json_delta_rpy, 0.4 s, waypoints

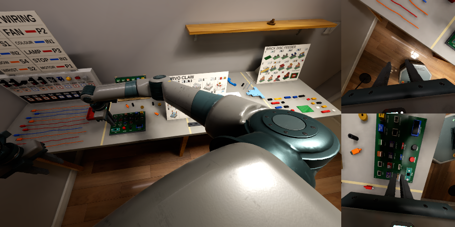R 651 67 50, 0 0 -100, -91 42 0, 13. L 505 355 126, 0 0 -100, 27 -96 0, 50. Base. Head -33 54. Camera 118 -37 696, 49 -32 -81, -55 -84 0

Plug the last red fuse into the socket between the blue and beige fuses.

{"right": {"position": {"x": -49.3, "y": -82.6, "z": 39.7}, "rotation": {"roll": -0.1, "pitch": 0.3, "yaw": 0.0}, "grip": 0.13}, "left": {"position": {"x": -0.1, "y": 0.0, "z": 0.0}, "rotation": {"roll": 0.1, "pitch": 0.0, "yaw": 0.0}}, "base": {"forward": 0.5, "left": -0.2, "turn_left": 0.0}}
